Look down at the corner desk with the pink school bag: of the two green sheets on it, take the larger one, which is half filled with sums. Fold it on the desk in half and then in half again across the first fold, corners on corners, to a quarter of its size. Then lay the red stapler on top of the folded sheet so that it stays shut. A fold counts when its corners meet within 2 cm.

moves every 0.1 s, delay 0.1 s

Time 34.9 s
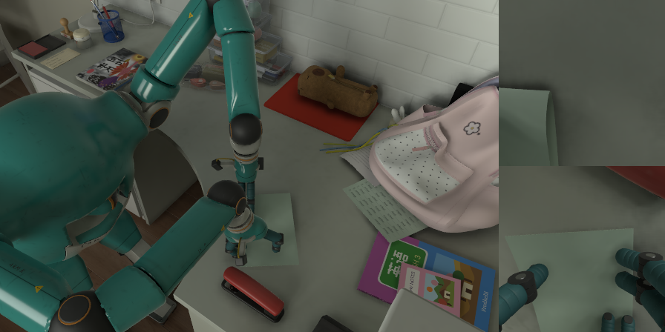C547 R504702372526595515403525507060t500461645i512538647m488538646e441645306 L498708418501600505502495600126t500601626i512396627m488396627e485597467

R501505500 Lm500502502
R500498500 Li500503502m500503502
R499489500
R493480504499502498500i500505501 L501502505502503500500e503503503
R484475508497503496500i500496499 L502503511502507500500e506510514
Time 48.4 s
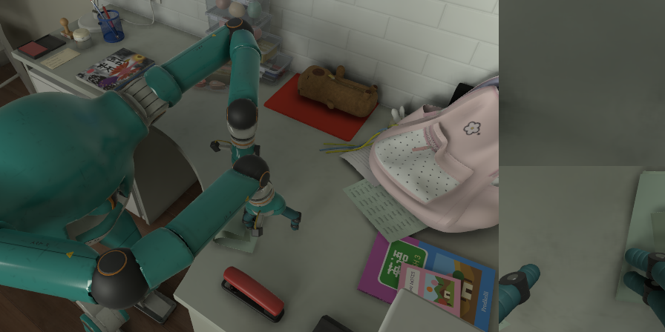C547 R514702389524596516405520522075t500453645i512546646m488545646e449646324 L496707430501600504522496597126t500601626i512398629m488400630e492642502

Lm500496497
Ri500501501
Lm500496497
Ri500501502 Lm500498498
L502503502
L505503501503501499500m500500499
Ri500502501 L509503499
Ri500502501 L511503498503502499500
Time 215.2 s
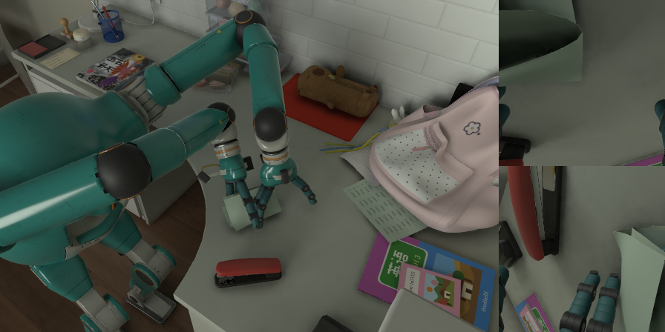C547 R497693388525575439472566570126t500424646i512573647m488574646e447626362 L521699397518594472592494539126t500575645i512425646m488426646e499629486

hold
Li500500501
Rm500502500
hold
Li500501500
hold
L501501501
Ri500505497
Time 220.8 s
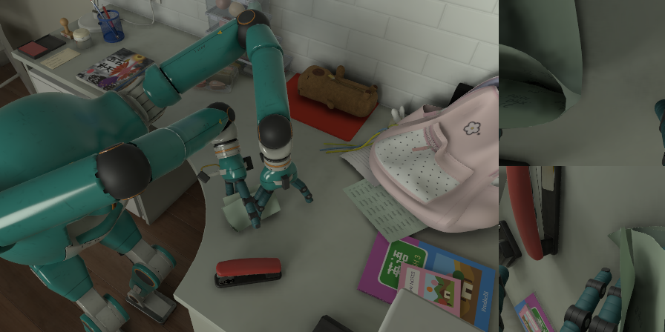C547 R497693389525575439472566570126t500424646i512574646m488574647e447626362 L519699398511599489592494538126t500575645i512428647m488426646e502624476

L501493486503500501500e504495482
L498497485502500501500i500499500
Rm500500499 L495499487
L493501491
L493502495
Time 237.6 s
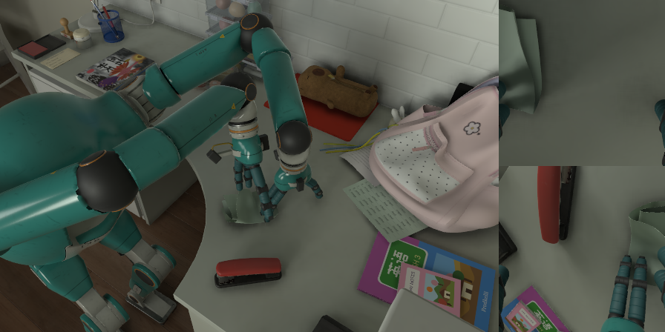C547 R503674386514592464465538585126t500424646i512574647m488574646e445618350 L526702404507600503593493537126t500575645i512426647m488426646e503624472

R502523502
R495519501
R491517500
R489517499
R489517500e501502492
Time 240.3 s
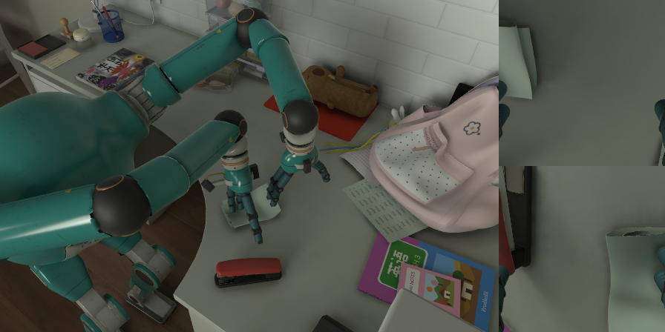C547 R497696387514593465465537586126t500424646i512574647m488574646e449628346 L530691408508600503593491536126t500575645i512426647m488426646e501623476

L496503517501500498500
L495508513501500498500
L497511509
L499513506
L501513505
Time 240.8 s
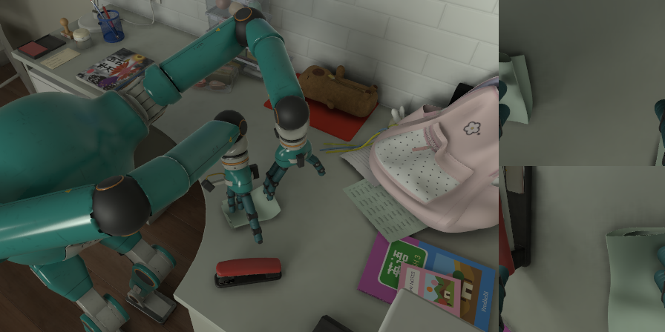C547 R497696387514593465465537586126t500424646i512574647m488574646e449628346 L528693415511599504592488536126t500575645i512426647m488426646e500626483

L501513504
L501511502
L501509502
L500506501
L500505501
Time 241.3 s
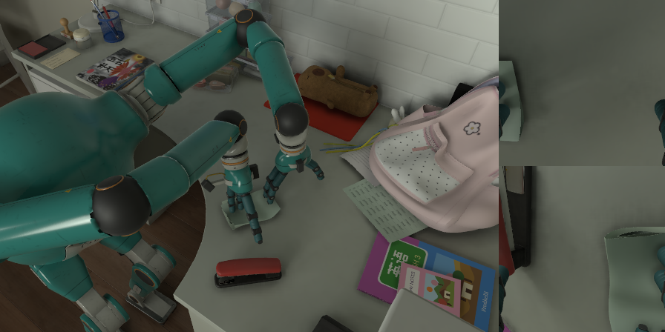C547 R497696387514593465465537586126t500424646i512574647m488574646e449628346 L529700417511599504592488536126t500575645i512425646m488426646e500627484

hold
Li500502501
hold
Li500502501
R500501500 Li500502501
R500503500 L500501499i500502501
R500505500 L500502499
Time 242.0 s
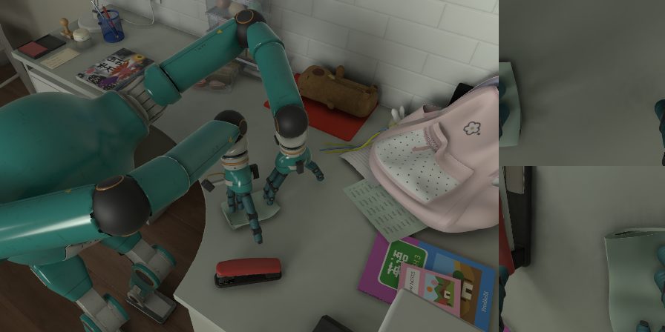C547 R497696387514593465465537586126t500424646i512574647m488574646e449628346 L528701417511599504592488536126t500575645i512426647m488426646e500627484

R501505499 L500503500
R501504499
R500503500 L501503500
R500503500 Lm500499500
L500497500
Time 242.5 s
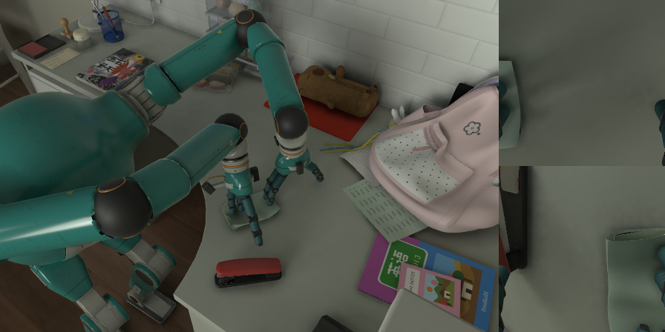C547 R497698387514593466465537586126t500424646i512574647m488574646e449629346 L528702417511599504592488536126t500575645i512426647m488426646e500627483

L500491501
L499484502499500499500i500501500
L497482505498500499500i500500499m500501500
Rm500499501 L495485509498500499500i500499499
L495491513498500499500
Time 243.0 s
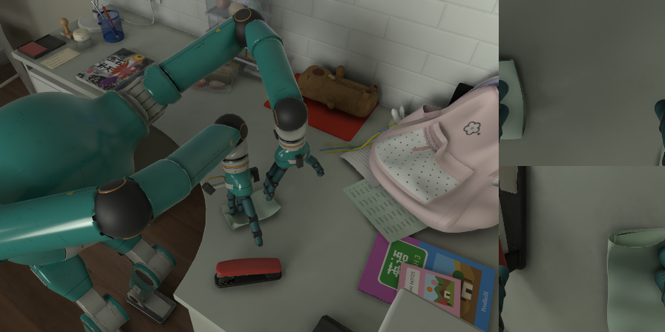C547 R497698387514593466465537586126t500424646i512574647m488574646e449629346 L528696418512599503592488537126t500575645i512428647m488425646e499628487

L495499513498500499500
Ri500499499 L496506511
L499512507499500500500
L501515503
L502513502
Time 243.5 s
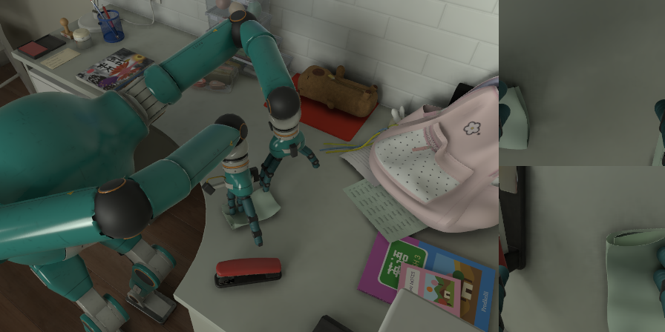C547 R497698387514593466465537586126t500424646i512573646m488574647e449629345 L526696424513599499592488537126t500575645i512427646m488426646e495634495

Ri500501501 L501510501
Rm500500499 L500508501
L500506500
L500504500
L500503500
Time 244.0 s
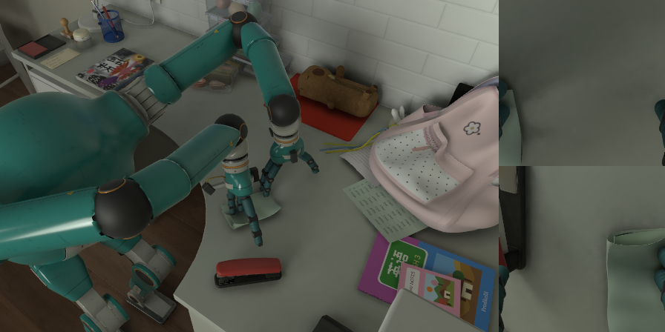C547 R497698387514593466465537586126t500425646i512574647m488574646e449629345 L526702424513599499592488537126t500575645i512426646m488426646e496634495

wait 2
Rm500499501 L500502500
Ri500500499 L500503500
R500498500
R500495500
R501490500 Lm500500501
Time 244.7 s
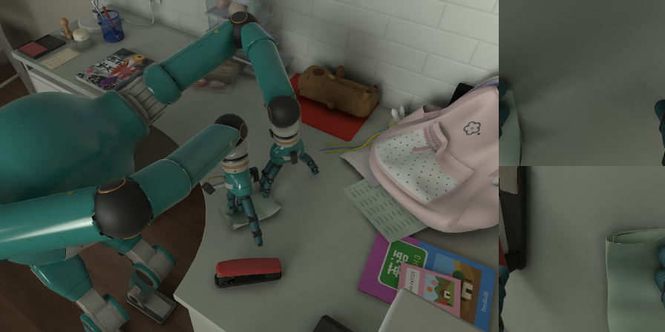C547 R497698387514593466465537586126t500425646i512574646m488574647e449629346 L526702424512599499592489537126t500575645i512426646m488426646e496634495

R501487499 Li500499501
R502484498 Lm500500501
R503482496i500500501
R503481494e496489497
R503481493m500501500e496488498
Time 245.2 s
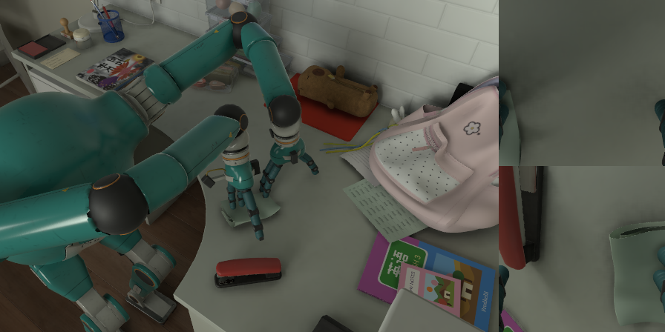C547 R498690386514593465465537586126t500425646i512574646m488573647e448626345 L526702424512599499592489537126t500575645i512426647m488425647e496634495

R502488495 Li500500499m500501500
hold
Lm500501500
Lm500502500
R500500499t500505500i500496500m500495500
R500498493503501499500t500512500i500488500m500487500
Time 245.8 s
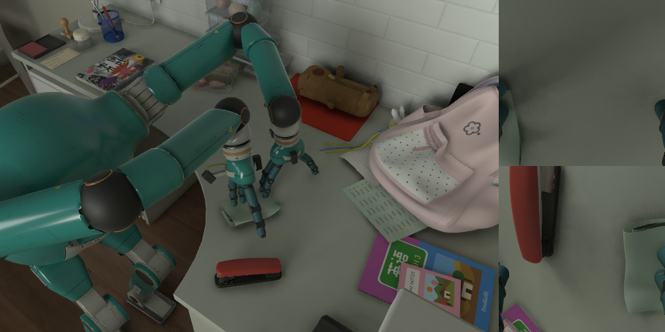C547 R498685384514593465465537586126t500425646i512574647m488575647e447623344 L526702424512599499592489537126t500575645i512426646m488425646e496634495

R500496486507503497500 Lm500502501
R500495478511504496500t500510499i500490499m500490499 Li500501500
R499495472513505496500t500507499i500490499m500490499
R499497469514505496500t500506500i500490500m500489500
R499499469515505496500t500506500i500489500m500488500 Lm500503501
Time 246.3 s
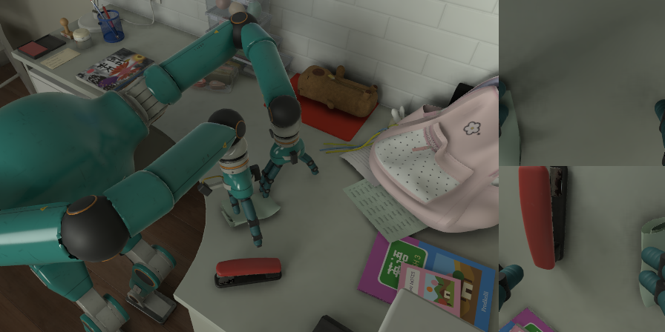C547 R498683376518596478471526592102t500439646i512559647m488558647e444622328 L526703424512599499592489537126t500575645i512426646m488425646e496634495

R499500469515505496500t500506500i500488500m500488500e481506451 Lm500503502
R499501470514506496500t500507500i500489500m500488500e479507455 Li500501501
R499502476511505496500t500508500i500489500m500495500e483508466
R499502484507503498500t500509500i500495500m500495500
R500501492504501499500t500509500i500495500m500496500 Lm500503501
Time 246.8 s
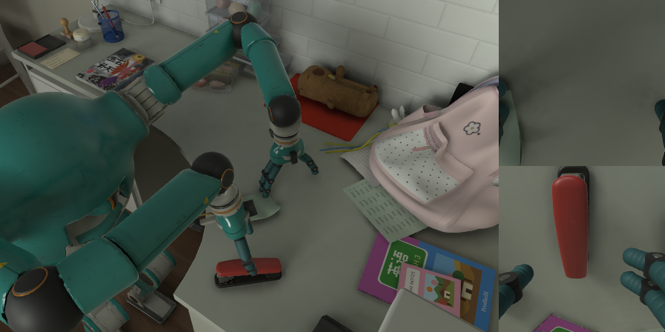C547 R498683361525597501482503598077t500449646i512543647m488542647e435625303 L526702424512599499592489537126t500575645i512426646m488426647e495634495

Rt500509500i500498500
Rt500499500i500496500
Rt500509499i500490499m500490499 Lm500503501
R500501500t500505500i500495500m500495500
R500506500t500505500i500497500m500496500
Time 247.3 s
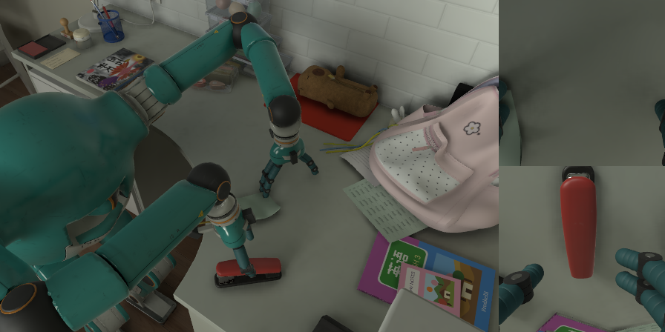C547 R498683359526597505483500599062t500457646i512536647m488537647e433627300 L526702424512599499592490537126t500575645i512426647m488426647e496634495

R500512501500501500500t500504500
R500518501t500504500i500497500m500497500
R501521501500502500500t500503500i500501500m500499500
R500523500t500503500i500498500m500497500
R500523500t500501500i500501500m500501500 L501502501i500499500
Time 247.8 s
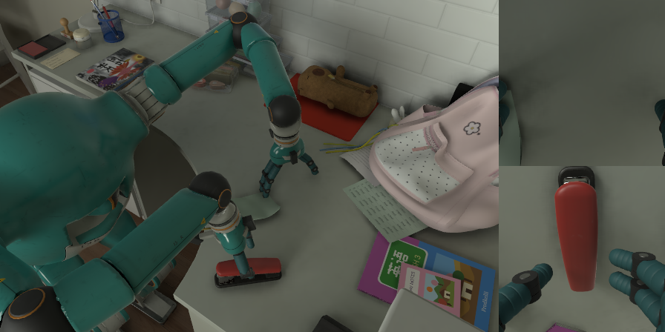C547 R498689359526597504484500599050t500465645i512532647m488532646e434630300 L526702424512599499592490537126t500575645i512426647m488426647e496634495

R500519500e502506500 Li500499500
R501513500 Li500501500m500504501
R500506500 Li500501500
R500502500
hold
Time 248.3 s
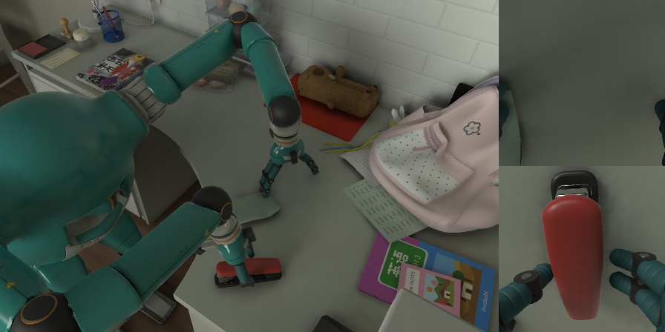C547 R498699359526597504485500599049t500466646i512532647m488533646e435634300 L526702424512599499592489537126t500575645i512426647m488426646e495634495

Rt500504500i500496500m500496500
Rt500512500i500488500m500488500
Rt500512500i500488500
Rt500512500i500488500m500488500
Rt500502500i500499500m500499500
Rt500505498i500498499m500497499
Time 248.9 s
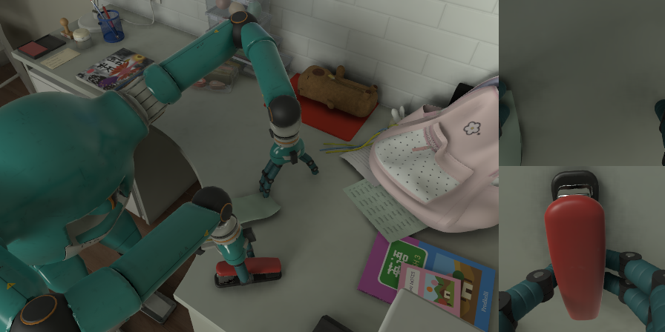C547 R498699359526597504485500599026t500478646i512520647m488522647e435634300 L526702424512599499592489537126t500575645i512426646m488426646e495634495

Rt500513494i500493496m500491496
Rt500520491i500486494m500484494 Lm500503502
Rm500484494
Rt500516493i500486495m500481493
Rm500481493 Li500501501m500504502
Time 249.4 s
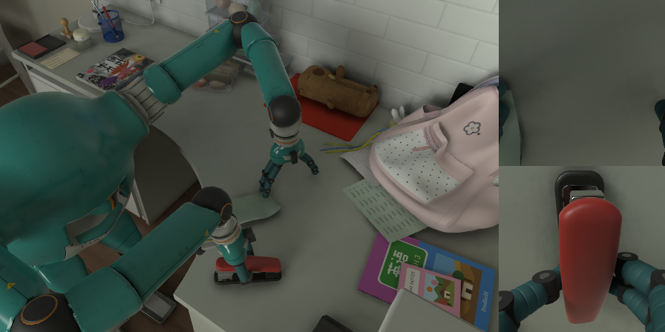C547 R498699359526597504485500599016t500485642i512517644m488520646e435634300 L526702424512599499592489537126t500575645i512426646m488426647e495634495

Rt500516494i500485496m500481493
hold
hold
hold
R500499500 Li500501500
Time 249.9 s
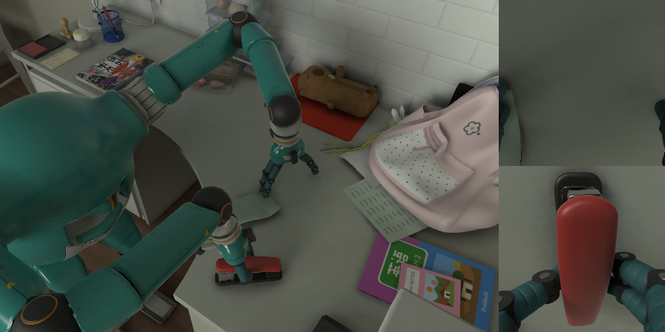C547 R498699359526597504485500599016t500484643i512515645m488519645e435634300 L526702424512599499592490537126t500575645i512426647m488426647e495634495

Lm500503501
hold
Li500501500
R500499500
hold
R500494500
R500485500
R501476504500499500500 Lm500504500
R501469510t500518493i500485494m500481493
R501471520500498500500
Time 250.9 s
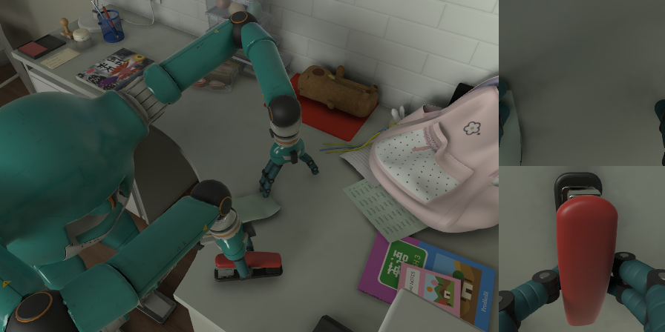C547 R497695359526597504485500599016t500484643i512515645m488519645e435631300 L526702424512599499592490537126t500575645i512426647m488426647e495634495

R501480531500496500500i500485493 Lm500502501
R501489537500496500500e513491527
R501495539500496500500e513493528
R501498540500495500500e513498528 Lm500501501
R501499540500495500500e513498531
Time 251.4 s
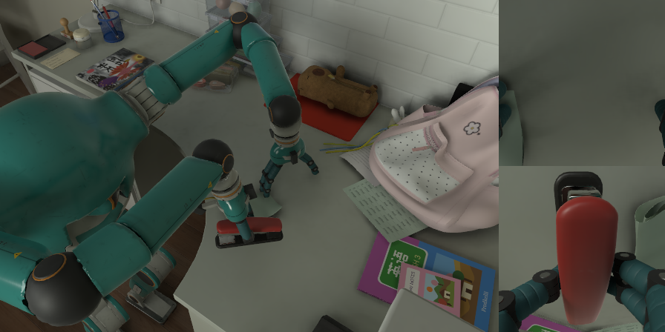C547 R498684376525597506479500598016t500484644i512515645m488519646e440626312 L526702424512599499592489537126t500575645i512426646m488428647e495634495

R501501540500495500500 Lm500500501
R501503539500496499500
R501505534500497499500
R501505525500497500500
R501503515
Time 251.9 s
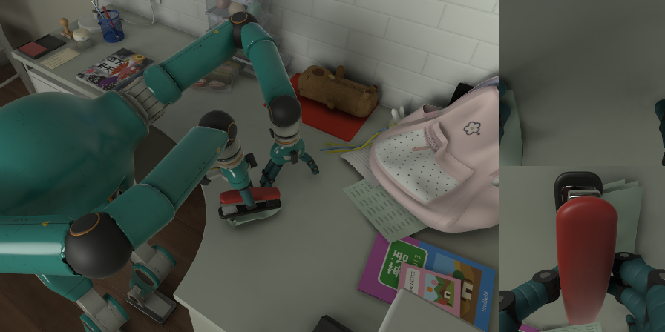C547 R499685397525597507471500596016t500484644i512515645m488519646e446626328 L526702424512599499592489537126t500575645i512426646m488427647e495634495

R500501506
R500500501501500499500 Li500500501m500499500
Li500500501
Li500501500
Li500501500m500501500
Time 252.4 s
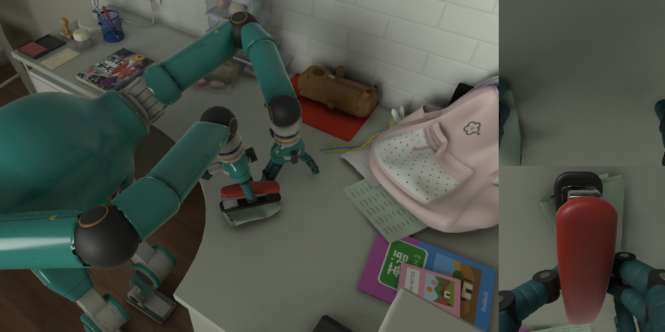C547 R499686401525597508469500595016t500484644i512515645m488519646e447627331 L526702424512599499592489537126t500575645i512426647m488426647e495634495

R501502502500501500500
R502506505500502500500
R502510506500502500500
R502513505500502500500
R502514504e502504505
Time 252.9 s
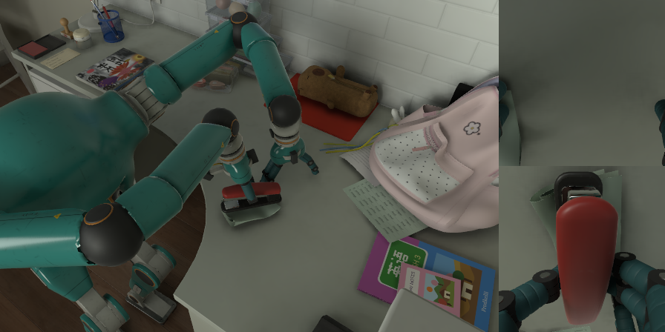C547 R499690403525597507472500596016t500484644i512515645m488519646e448629333 L526702424512599499592489537126t500575645i512426647m488425646e495634495

R501513501500499500500
R500511499500498500500
R500510499500498500500t500517493i500484493m500481492
R500508499500498500500 Lm500502501
R500506500500498500500
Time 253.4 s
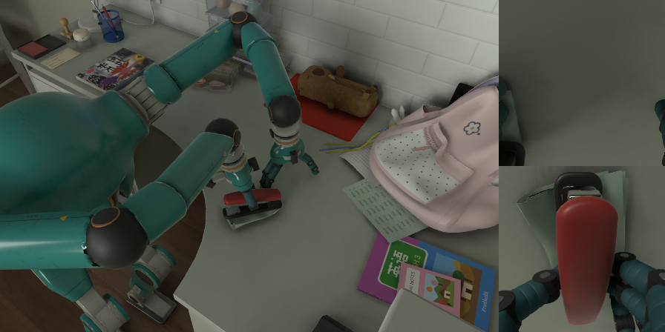C547 R500696403524597508470500595016t500484644i512515645m488518646e449632334 L526702424512599499592489537126t500575645i512426647m488425646e495634495

R500504500
hold
R500501500 Li500500499
hold
hold
L500499500
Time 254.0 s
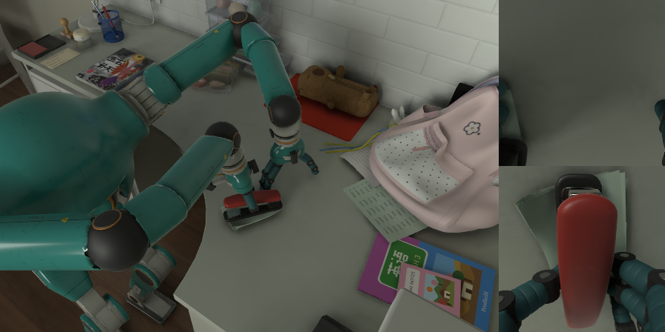C547 R500698403525597508469500595015t500484644i512515645m488518645e449633333 L526702424512599499592489537126t500575645i512426646m488426646e495634495

L500495500i500500501
L500490502
L499484504m500500499
L498480508m500499499
L497479513
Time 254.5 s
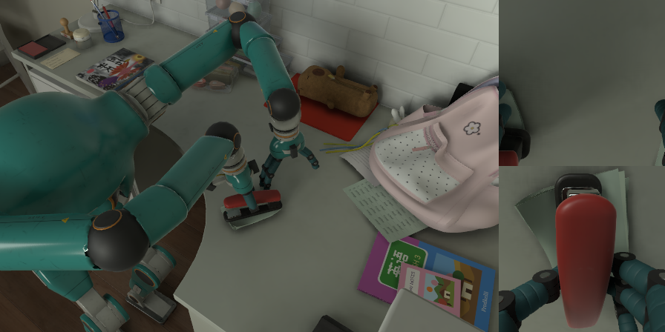C547 R500698403524597508469500595015t500484644i512515645m488518645e449633333 L526697426513599499592488537126t500575645i512426647m488427647e495635496

L495480518m500499500
L494482520e489512516
L495488517
L496494512
L498497505
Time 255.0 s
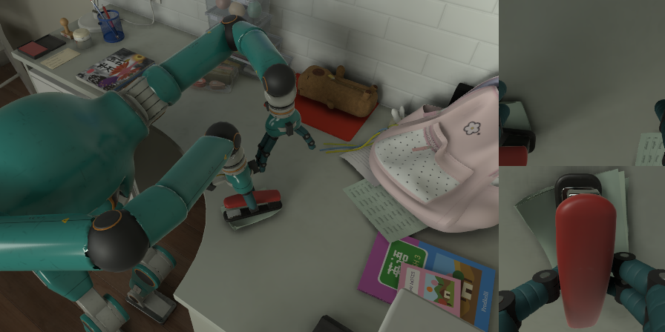C547 R500698403524597508469500595015t500484644i512515645m488518645e449633333 L524689434513599499592488537126t500575645i512426647m488426646e490641504

L499499502
Rt500516494i500483492
L500500500
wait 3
L500500499
hold
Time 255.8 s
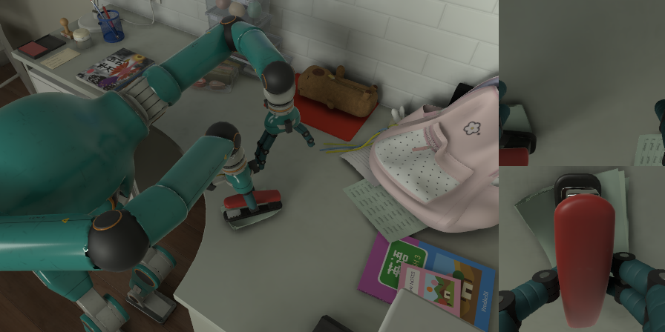C547 R500698403524597508469500595015t500484644i512515644m488517645e449633333 L523688436513599499592488537126t500575645i512426647m488426647e489642505

hold
R500501500
R500502500t500513496i500488495m500487495
Rt500504499i500496499m500495499
Rt500499500i500501500m500501500
Rt500498500i500502500m500502500
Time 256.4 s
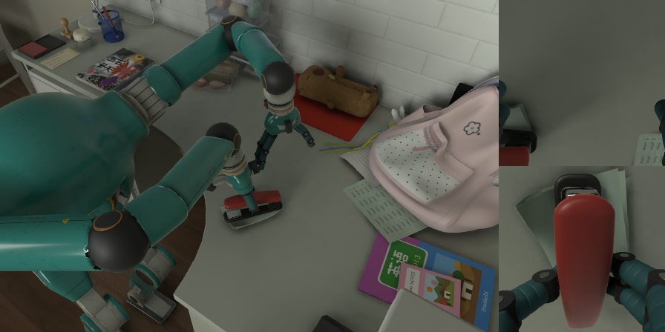C547 R500698403524597508469500595016t500483644i512515645m488517645e449634333 L523688435513599499592488537126t500575645i512426647m488426647e489642505

Rt500497500i500503500m500503500
Rt500496500i500504500m500504500
Rt500487500i500513501m500514500
Rt500487501i500513501m500516500
Ri500511501
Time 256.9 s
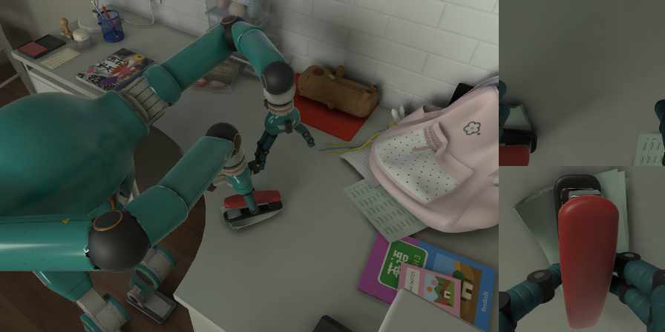C547 R500698403524597508469500595028t500477645i512521645m488524646e449634333 L523688435513599499592488537126t500575645i512426647m488426647e489642505

Rt500495501i500506501m500504500
Rm500499501
Ri500502500
Rt500499500i500501500m500498500
Ri500501500m500499500
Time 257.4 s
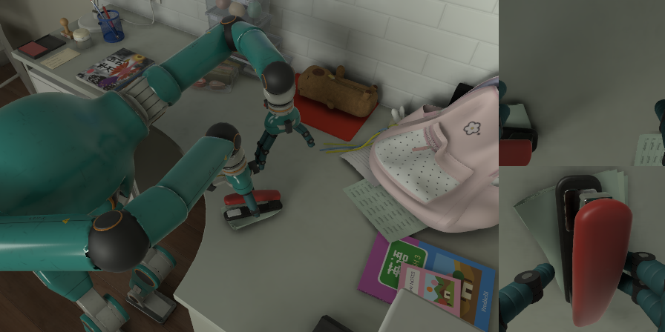C547 R500698403524597508469500595049t500467646i512532646m488534647e449634333 L523688435513599499592488537126t500575645i512426647m488426647e489642505

hold
Rt500496500i500504500m500504500
Rt500491500i500510500m500509500
Ri500509500
hold
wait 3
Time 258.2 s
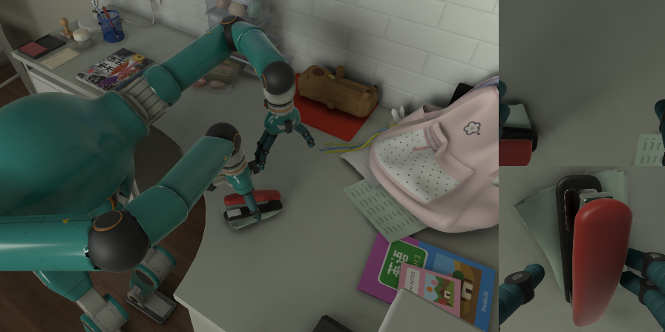C547 R500698403524597508469500595067t500457646i512542646m488542647e449634333 L523688435513599499592488537126t500575645i512426647m488426647e489642505

hold
R500500499t500508500i500491500m500492500 L501503496
R501500498t500512500i500488500m500488500 L502507491
Rt500512500i500488500m500488500 L503512487
R501500498t500512500i500488500m500488500 L504517485
Rt500512500i500488500m500488500 L503520487
Rt500513500i500488500m500501500 L502521490
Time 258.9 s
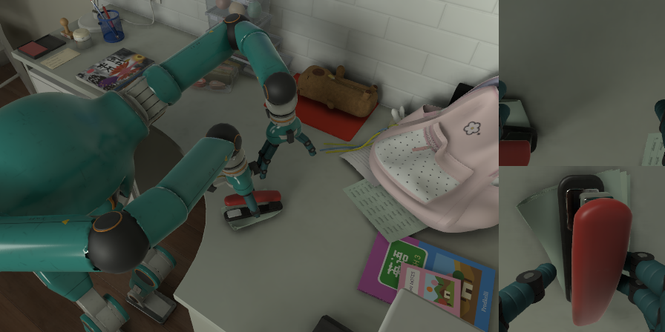C547 R500698402524597508469500595043t500470646i512529646m488530647e449634333 L524693430513599500592488537126t500575645i512426647m488426647e492638501

Rt500511500i500489500m500504500 L501518494
Rt500507498i500496499m500493499 L500513497
Rt500513494i500490496m500481496 L500509499
Rt500520489i500484493m500474492 L500506500
Rt500521489i500482493m500479493 L500504500
